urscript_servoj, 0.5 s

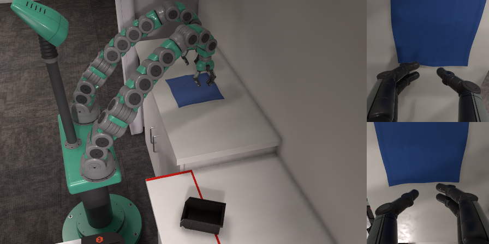R joints 13 14 -14 4 24 39 19, 664 -59 226, 2 1 -100, 100 -2 2, 34, tips 0 -27 146, 12 24 147, -12 24 147. L joints -23 13 10 6 -16 38 3, 677 156 225, 1 0 -100, -100 2 -1, 34, tips 0 26 145, 12 -24 146, -12 -24 146. Camera 32 -1449 1298, 26 70 -66, 94 -33 2
servoj([0.2322, 0.2361, -0.2477, 0.0708, 0.4194, 0.6764, 0.3245]) # right
rq_move(186) # right
set_thumb([0.000, -0.027, 0.146]) # right
set_index([0.012, 0.024, 0.147]) # right
set_middle([-0.012, 0.024, 0.147]) # right
servoj([-0.4093, 0.2300, 0.1699, 0.1029, -0.2857, 0.6620, 0.0465]) # left
rq_move(187) # left
set_thumb([0.000, 0.026, 0.145]) # left
set_index([0.012, -0.024, 0.146]) # left
set_middle([-0.012, -0.024, 0.146]) # left

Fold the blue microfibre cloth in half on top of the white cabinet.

servoj([0.2148, 0.2410, -0.2425, 0.0679, 0.4056, 0.6730, 0.3590]) # right
rq_move(184) # right
set_index([0.012, 0.025, 0.147]) # right
set_middle([-0.012, 0.025, 0.147]) # right
servoj([-0.4052, 0.2316, 0.1691, 0.1025, -0.2857, 0.6601, 0.0223]) # left
rq_move(183) # left
set_thumb([0.000, 0.027, 0.145]) # left
set_index([0.012, -0.026, 0.146]) # left
set_middle([-0.012, -0.026, 0.146]) # left
